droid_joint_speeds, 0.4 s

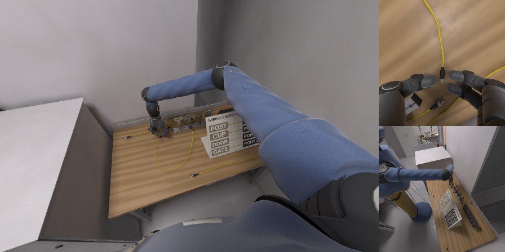R joints 83 12 -109 78 -69 -3 104, 808 28 39, 0 -1 -100, 60 80 -1, 24, tips 0 -23 159, 15 23 161, -15 23 160. Torso joints 885. Base. Head -15 48. Camera 136 -24 849, 64 -17 -75, -26 -97 0

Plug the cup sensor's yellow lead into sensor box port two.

[-0.07, -0.03, -0.03, -0.08, 0.04, -0.04, -0.06, 0.84, 0.000, 0.000, 0.000, 0.000, 0.000, 0.000, 0.000, 0.000, 0.000, 0.000, 0.000, 0.000, 0.000, 0.00, 0.00]
